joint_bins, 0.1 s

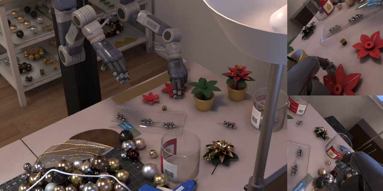R joints 20 7 -1 134 12 -105 -12, 375 -258 271, 0 0 -100, 100 0 0, 96, tips 15 -12 123, 21 106 124, 4 106 125, -13 107 122, -28 104 102. L joints -8 -4 -2 88 24 -52 -42, 413 77 16, 2 -1 -100, -75 66 -2, 94, tips 15 8 124, 23 -101 125, 7 -102 125, -10 -40 66, -21 -39 59. Torso joints 654. Base. Camera 1375 -1289 1234, -51 61 -60, 78 62 -3

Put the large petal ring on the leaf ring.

128 128 128 128 128 128 128 255 128 128 128 128 128 128 128 128 128 128 128 128 128 128 128 128 128 128 128 128 128 128 222 128 125 128 128 130 128 128 130 128 128 128 128 128 128 128 128 128 128 128
